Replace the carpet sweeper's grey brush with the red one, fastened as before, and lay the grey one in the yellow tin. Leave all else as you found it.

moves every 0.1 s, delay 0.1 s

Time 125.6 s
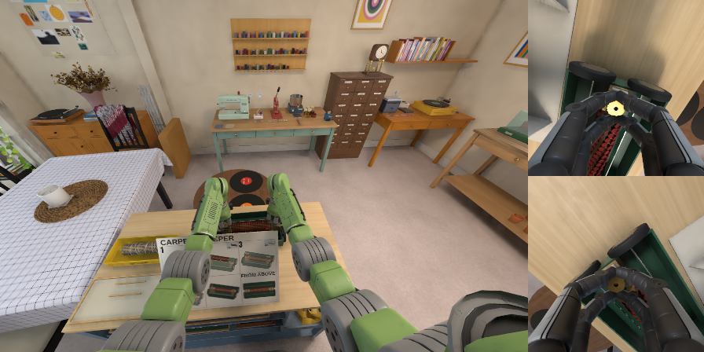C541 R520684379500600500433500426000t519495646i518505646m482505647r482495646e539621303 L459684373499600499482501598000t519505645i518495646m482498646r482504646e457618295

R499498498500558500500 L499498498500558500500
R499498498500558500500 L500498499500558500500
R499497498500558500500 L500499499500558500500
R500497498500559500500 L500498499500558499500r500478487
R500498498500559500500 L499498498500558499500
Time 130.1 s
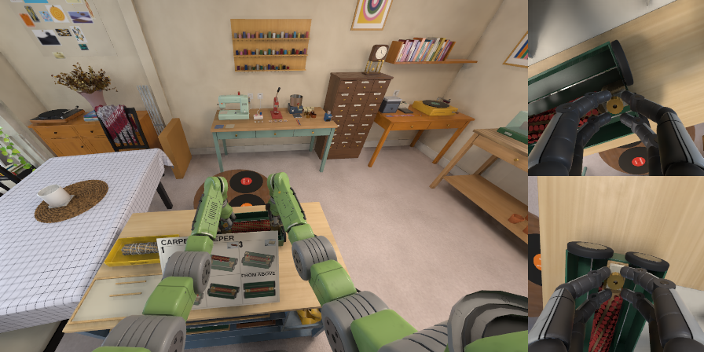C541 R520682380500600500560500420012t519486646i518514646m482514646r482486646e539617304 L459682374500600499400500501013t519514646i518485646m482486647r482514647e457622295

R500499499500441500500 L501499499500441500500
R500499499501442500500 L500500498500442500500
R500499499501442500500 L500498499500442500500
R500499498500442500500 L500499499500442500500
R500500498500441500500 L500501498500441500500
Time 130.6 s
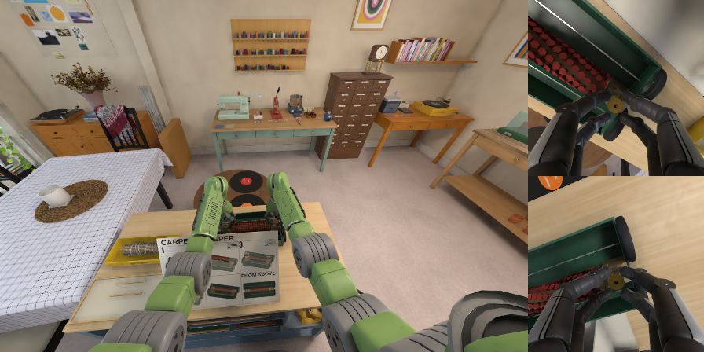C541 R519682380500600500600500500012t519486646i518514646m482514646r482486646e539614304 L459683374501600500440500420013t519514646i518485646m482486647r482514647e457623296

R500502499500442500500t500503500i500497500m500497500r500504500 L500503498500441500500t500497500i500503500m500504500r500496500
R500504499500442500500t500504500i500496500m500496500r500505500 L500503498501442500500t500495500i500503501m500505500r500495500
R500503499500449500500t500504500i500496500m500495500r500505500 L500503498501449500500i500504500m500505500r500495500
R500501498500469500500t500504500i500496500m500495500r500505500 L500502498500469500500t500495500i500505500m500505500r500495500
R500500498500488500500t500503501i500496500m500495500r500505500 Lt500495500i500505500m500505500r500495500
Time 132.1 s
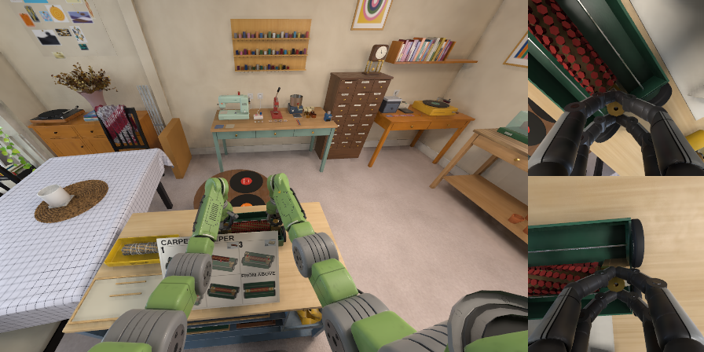C541 R519684380500600500599500486000t519495646i518505646m482506647r482496646e539615304 L459684373500600499429500430000t519503645i518495645m482495646r482506646e457624295

R500499498500559500500 L499499498500559500500t500487493i500521489m500522488r500477487
R499499498500559500500i500481489 L499499499500559500500
R499498498500558500500 L500499499500558500500
R500498498500558500500 L500498498500558500500
R500499498500559500500 L500498498500559500500
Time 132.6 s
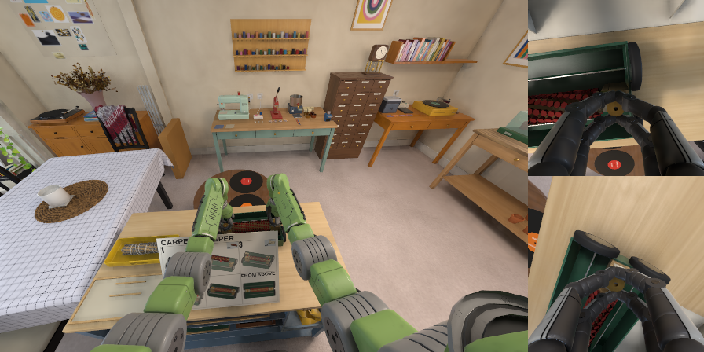C541 R520684379500600500539500408000t519495646i518503645m482505646r482498645e539618304 L459684373500600499403500525000t519503645i518495646m482495646r482505646e457622295

R500499499500559500500 L499498498500559500500i500521488e500491502
R501499498500558500500r500520489 L499498498500558500500
R501499498500558500500 L499499499500558500500
R500499498500559500500 L500499499500559500500
R500499498500559500500 L500498498500559500500
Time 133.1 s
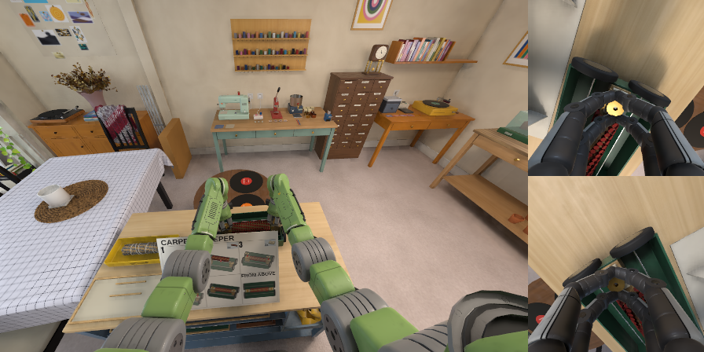C541 R520684379500600500440500420000t519495646i518502645m482505646r482499645e539621304 L459684373499600499472501596000t519504645i518494646m482495646r482505646e457619296

R501499498500558500500 L499498498500559500500
R501498499500558500500t499515492 L499498499500558500500
R501498498500558500500 L499499499500558500500
R501499498500559500500 L499499498501558500500
R501499498500559500500 L499498498501558500500
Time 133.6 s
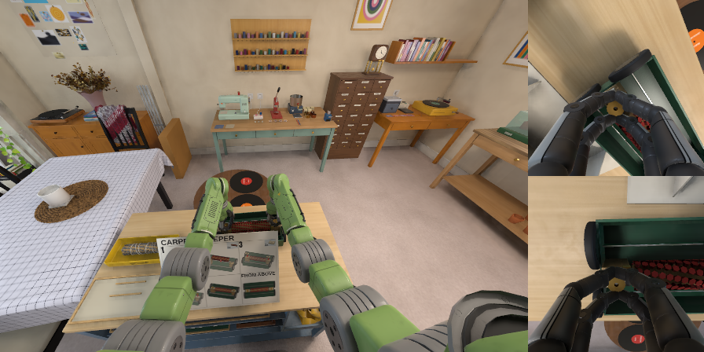C541 R520684379500600500402500520000t519495646i518503645m482506647r482499645e539623304 L459684373499600500575500566000t519504645i518494646m482495646r482506646e457617295

R500498498500559500500 L499498498500559500500
R500499498500558500500 L499499499500559500500
R500499499500558500500 L499499499500559500500
R500498499500559500500 L499498498500558500500e499488504
R500497499500559500500t500512493i500485491m500479488r500515491 L499497499500558500500t499489494i500519489m500519489r500480489
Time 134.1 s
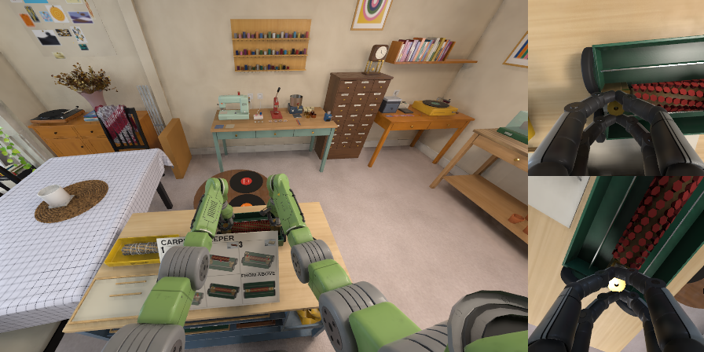C541 R519684379500600500458500591000t519495646i518503645m482507647r482500645e539624304 L459684373499600501598501479000t519504645i518494646m482495646r482506646e457613296

R500496499500558500500t500503497i500496497m500490494r500503497 L499496499500558500500t499498498i500508495m500507495r500492495
R500496498501544500500t500494500i500508501m500503498r500490501 L500496499500544500500t499507500i500496499m500494499r500505499
R500496498501522500500t500491501i500512502m500507500r500486502 L500496498500522500500t500510501i500492501m500491501r500508500
Ri500512503m500509502 Li500493501
Ri500510502m500507501r500490502 Lt500505501i500495501r500505501
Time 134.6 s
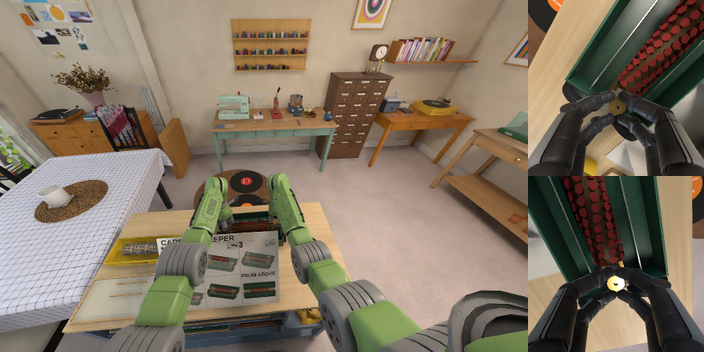C541 R519683379500600500517500599009t519487646i518512646m482512646r482488646e539624304 L458683373500600501569501427009t519513646i518488646m482488646r482512646e457610296

Ri500503501m500503500r500496501
Rr500499500 L500500500500500500500
R500500499500498500500i500499500r500501500 L500500500500499500500m500499500
R500499499500482500500 L500499499500482500500
R500498498500460500500t499499500 L501497498500459500500
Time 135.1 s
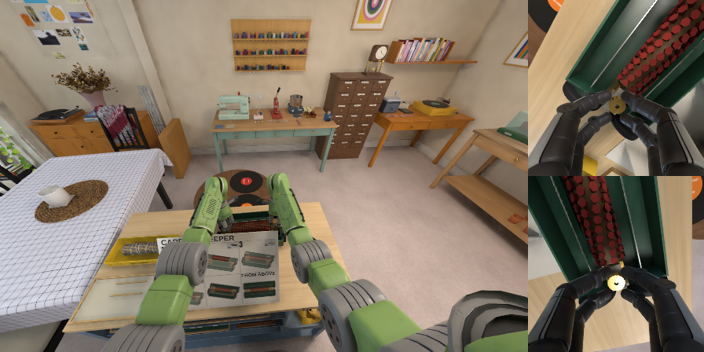C541 R519683379500600500508500600013t519486647i518515647m482515646r482485647e539624304 L458683373500600501575500433012t518514646i518486647m482486647r482514647e457610296

R500497498500445500500 L501497498500445500500
R501498498500442500500 L501498497500442500500
R500498499500442500500 L500499498500442500500
R500499498500442500500 L500500498500442500500
R500499498500441500500 L500499499500442500500t500499500
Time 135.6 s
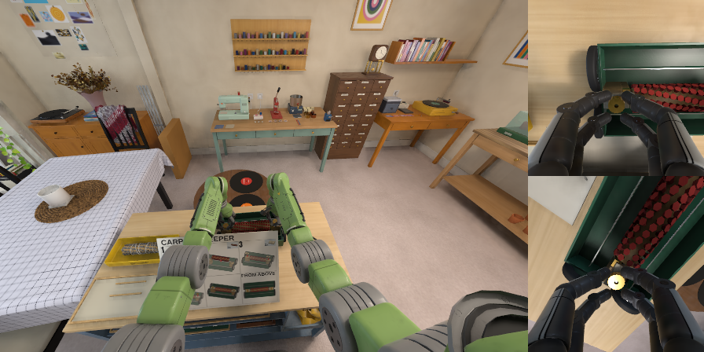C541 R519683379500600500421500561013t518485646i518514647m482515646r482486647e539623304 L459683373500600500596500527013t518515647i518486647m482486647r482514647e457614296

R500499499500441500500 L500499499500442500500
R500499499500442500500 L500499499501441501500
R501499498500442500500 L500500498500441501500
R501499498500442500500 L500499498500442500500
R501498499500442500500 L501499499500442500500
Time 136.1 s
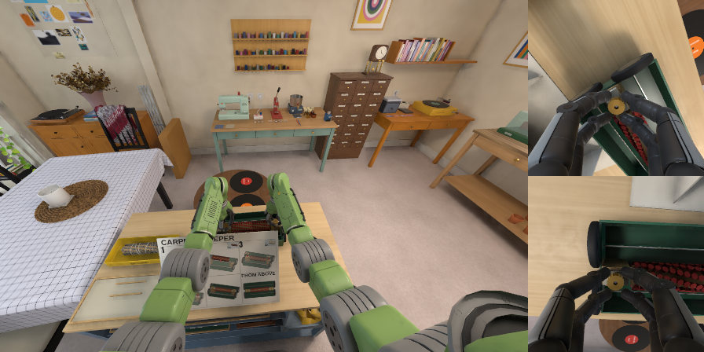C541 R520683379500600500407500463013t518485646i518514647m482515646r482486647e539622304 L459683373499600500527500596012t518514647i518486647m482486647r482514647e457618295

R500499499500441500500e499490503 L501499499500442500500
R500499499500441500500 L500499499500442500500
R500499498501442500500 L500499498500441500500
R500499498501442500500 L500499498500441500500
R500499498500442500500 L500499498500442500500
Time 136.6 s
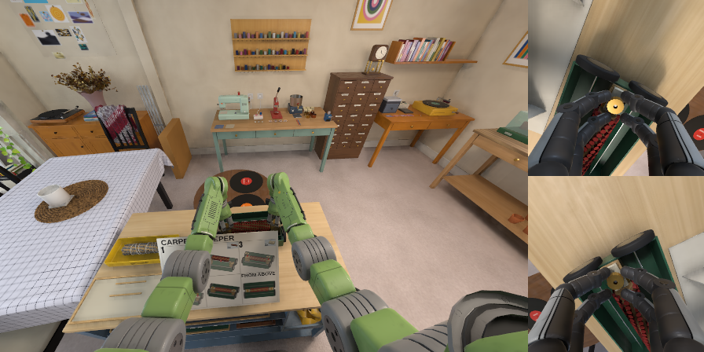C541 R520683379500600500494500400013t518485646i518514647m482514646r482486647e539619304 L459683373500600499424500565012t518514647i518486647m482486647r482514647e457620295

R500499499500441500500 L500499499500442500500
R500499499500441500500 L500499500500442500500
R501499498500442500500 L500499500500442500500
R501499498500442500500 L500499498500441500500
R501499498501442500500 L501499498500441500500
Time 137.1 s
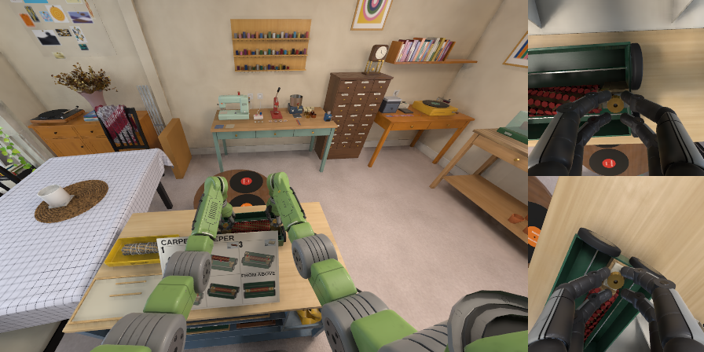C541 R520683379500600499577500436013t518485646i518514647m482515646r482486646e539616304 L459683374501600499403500478012t518514647i518486647m482486647r482514647e457622296

R500499499501442500500 L501499498500442500500
R500498499500442500500 L500499499500442500500
R500500499500441500500 L499500498500442500500
R500501499500441500500t501501500i500498500m500499500r500501500 L500502499500442500500t500499500i500501500m500502500r500498500
R500503499500442500500t501505500i500495500m500496500r500505500e500489504 L500504498500442500500t500495500i500504500m500505500r500495500
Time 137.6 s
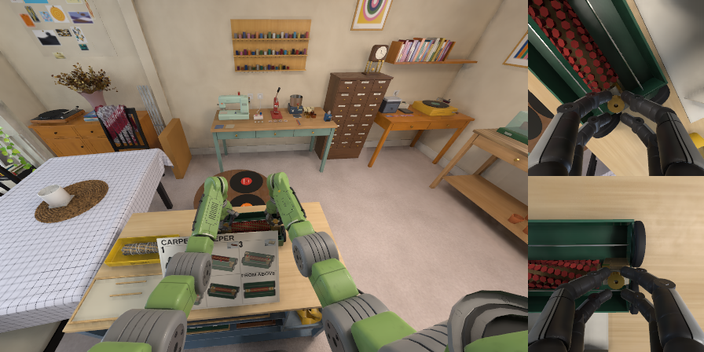C541 R519683380500600500591500542012t518486646i518513647m482514646r482486646e539613304 L458683373501600500479500402010t518513647i518487646m482487647r482514647e457624296

R501503499500443500500i500495500 L501503498500443500500m500505500
R501502499500460501500t500505500i500495500m500496500r500505500 L501501498500460500500t500495500i500504500m500505500r500495500
R501500498500482500500t500505500i500495500m500495500r500505500 L501500499500482501500t500495500i500504500m500505500r500495500
Rt500505500i500495500r500505500 L500499499t500495500i500504500m500505500r500495500
R500499498t500504500m500495500 L500499499501500500500i500505500r500496500
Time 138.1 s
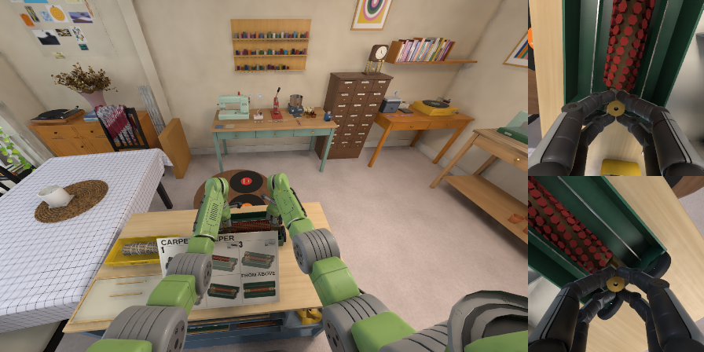C541 R519684380500600500562500578000t519493647i518508647m482508647r482493647e539610305 L459684373500600500525500403000t518506647i518492647m482493647r482508647e457624296

Rt500502499i500495498m500498499r500503499 Lt500495498i500507498m500508497r500492497
Rt500507497i500488495m500491496r500510496 Lt500490495i500514494m500515493r500485493
Rt500510495i500483492m500486493r500515493 L500499499500500500500t500487494i500517492m500518491r500482491
Ri500485493m500487494 Lt500487494i500517491m500518491r500482491
Rt500511495i500483492m500485493r500515492
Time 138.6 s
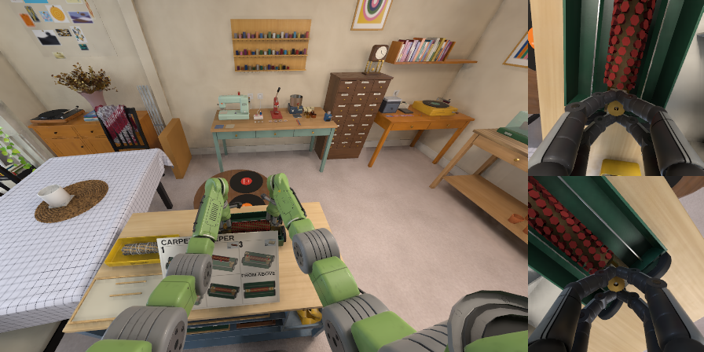C541 R519684380500600500562500578000t519495646i518506647m482506646r482495646e539610305 L459684373500600500525500403000t519505647i518494647m482495647r482506647e457625296

R501498498i500482491m500484493r500517492 Li500516492m500516492
Lt500488494
hold
Rt499513494i500480490m500482491r500519490
Rt499512494i500481490m500483491r500518490 L500499498
R500498498500509500500 L500499498500508500500
R500499498500530500500t500514493i500479489m500481490r500520489 L500499498500529500500
R500499498500548500500t500513493m500482490r500519490 L500499498500549500500
R500498498500557500500t500512494i500481490m500483491r500517491 L500499498500558500500i500517491m500517491r500482491
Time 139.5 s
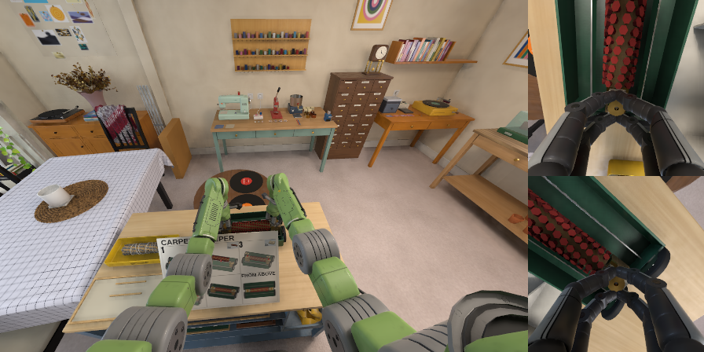C541 R519684379500600500581500559000t519495646i518506647m482506646r482495647e539612304 L459684373501600500499500400000t519505647i518494647m482497646r482504646e457625295

R500498498501558500500t500514493i500479489m500481490r500520489 L500499498500558500500t499487493i500519490m500517490r500482490
R500498498501559500500t500515492i500477487m500479488r500522487 L500498498500558500500t499486492i500521489m500519489r500480489
R500498498500558500500t500516492i500476487m500478488r500523487 L499498498500558500500t499484492i500522488m500521488r500478488
R500498498500559500500i500476486 L499498498500559500500i500523487m500521488
R500498498500558500500 L499499499500559500500t500487493i500519489
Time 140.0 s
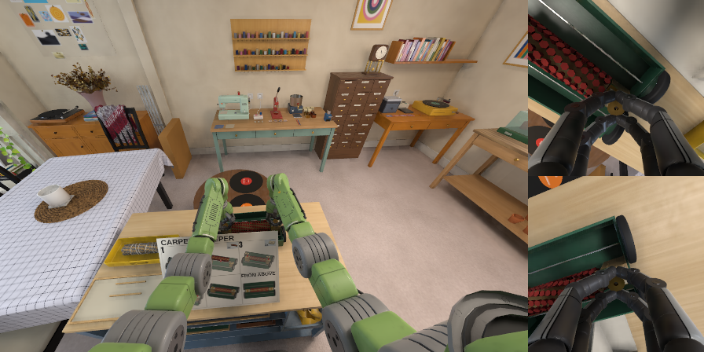C541 R520684380500600500588500452000t519495646i518505647m482506646r482495646e539616304 L459684373501600499409500459000t519502646i518495646m482497646r482504646e457623295

R500498498500558500500 L500498499500559500500t500489494i500517491m500517491r500482490
R500498498500559500500 L500498499500558500500
R500498498500559500500 L500499499501558500500
R500498498500558500500 L500498498501559500500i500519490m500518490r500481489
R500498498500558500500 L500498498500559500500r500480489
